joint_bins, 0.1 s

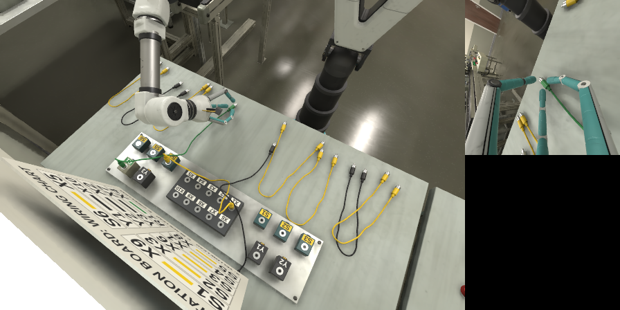R joints 79 60 -111 82 -60 99 -144, 303 -303 33, -75 25 -61, 58 -20 -79, 25, tips 0 -22 199, 15 9 199, -15 9 199. Torso joints 404. Base. Camera 772 -46 688, -40 -22 -89, -45 89 -2

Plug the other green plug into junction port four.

127 128 128 128 127 127 127 37 128 128 128 128 128 128 128 128 128 128 128 128 128
